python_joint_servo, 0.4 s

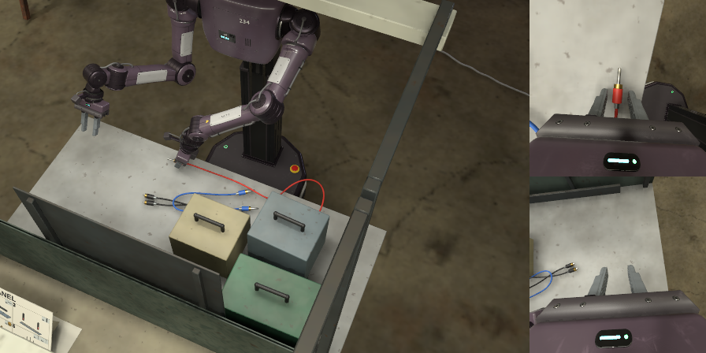R joints 17 -3 27 109 11 -95 -35, 545 -404 265, 50 -4 -86, -7 -100 1, 36. L joints 69 -3 -119 69 -35 -5 76, 410 -147 18, 3 -38 -93, -100 -8 1, 36. Torso joints 872. Base. Camera 1553 636 2046, -50 -19 -85, -36 93 0
right.servo_j([0.303, -0.053, 0.476, 1.909, 0.186, -1.666, -0.602])
right.gripper.move(0.036)
left.servo_j([1.212, -0.046, -2.084, 1.209, -0.608, -0.084, 1.331])
left.gripper.move(0.036)
torso.move(0.872)
base.move(0.000, 0.000, 0.000)

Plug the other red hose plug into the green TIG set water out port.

left.servo_j([1.205, -0.049, -2.087, 1.197, -0.603, -0.081, 1.324])
